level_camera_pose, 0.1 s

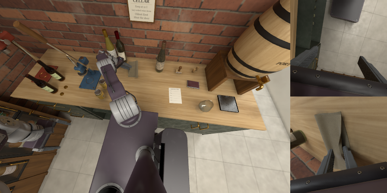R -153 729 650, 68 71 19, -72 70 -2, 26. L -456 574 33, 0 100 0, -13 0 -99, 110. Camera 759, 0 91 42, 100 0 0
R462682412568571519428570498026 L386644258500600500487500401110

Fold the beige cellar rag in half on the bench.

R461680412567572520428569493026
